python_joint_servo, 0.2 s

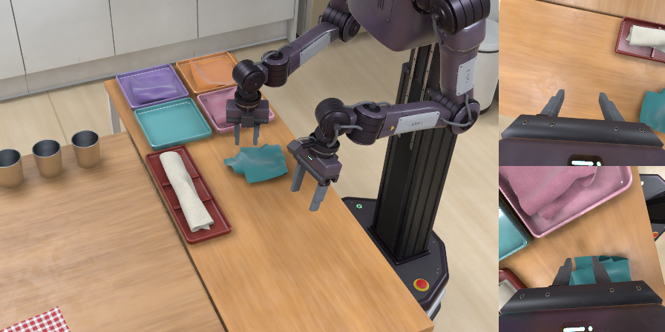R joints -7 3 -24 99 19 -91 -62, 393 -112 29, 1 0 -100, -92 40 -1, 38. L joints -16 0 7 123 -25 -92 -155, 411 245 144, 27 7 -96, 10 -99 -4, 66. Torso joints 791. Base. Camera 1067 1300 1339, -33 -67 -67, -91 42 3
right.servo_j([-0.118, 0.057, -0.412, 1.721, 0.339, -1.582, -1.084])
right.gripper.move(0.038)
left.servo_j([-0.273, -0.008, 0.119, 2.155, -0.444, -1.599, -2.714])
left.gripper.move(0.066)
torso.move(0.791)
base.move(0.000, 0.000, 0.000)

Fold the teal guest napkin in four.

right.servo_j([-0.120, 0.046, -0.398, 1.696, 0.332, -1.556, -1.092])
